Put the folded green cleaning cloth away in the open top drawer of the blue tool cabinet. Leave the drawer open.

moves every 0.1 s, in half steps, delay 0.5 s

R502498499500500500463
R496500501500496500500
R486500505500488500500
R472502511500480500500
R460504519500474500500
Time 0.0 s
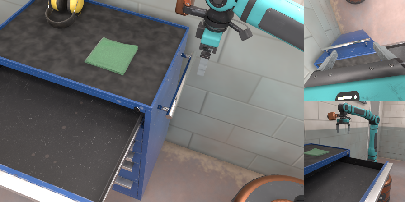C551 R553650406500600500466500406110

R448508524500472500500
R441510528500470500500
R437510529500466500500
R436510531500464502500
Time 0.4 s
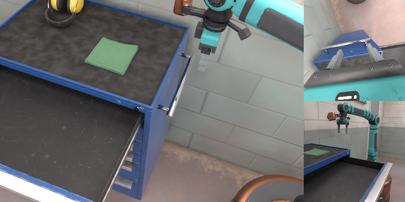C551 R551650406500600500470500405073

R434508531500462502500
R434510531500460502500
R434510531500458500500
R434510531500458500500
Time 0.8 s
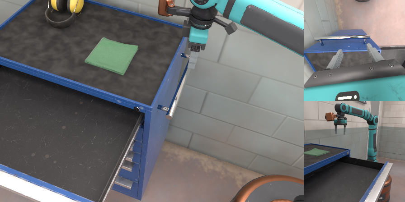C551 R542652411501600500487500401073

R434510531500456500500
R435510529500456502500
R435510529500456502500
R436508531501456502500
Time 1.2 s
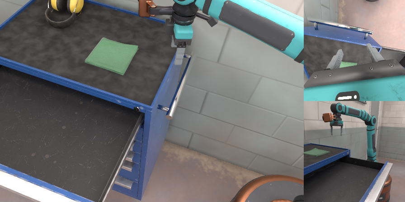C551 R530654417500600500511500401073

R434510531502456500500
R434510531500456500500
R435510529500456500500
R434510531500456500500
